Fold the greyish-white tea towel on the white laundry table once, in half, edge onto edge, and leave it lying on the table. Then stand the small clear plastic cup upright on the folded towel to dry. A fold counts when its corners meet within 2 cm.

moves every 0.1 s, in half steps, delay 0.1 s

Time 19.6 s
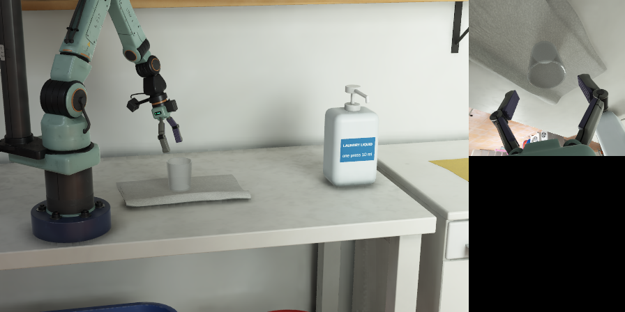C517 R461638713528596493527499596079e429536684

R479430505
R488458504
hold
hold
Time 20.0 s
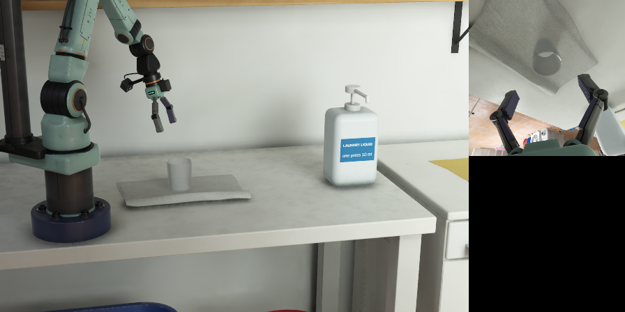C517 R458628713528596493527499596079e424531676

hold
hold
hold
hold
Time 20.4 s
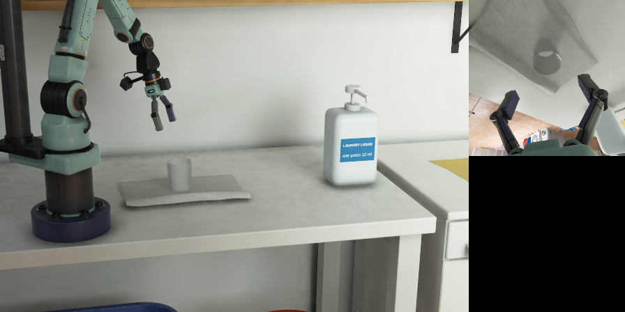C517 R458627713528596493527500596079e423530676

hold
hold
hold
hold
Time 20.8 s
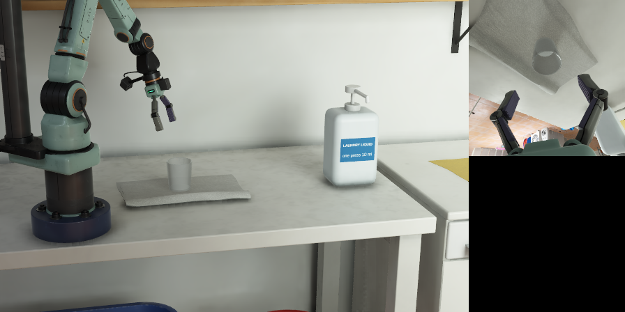C517 R458627713528596493527500596079e423530676

done
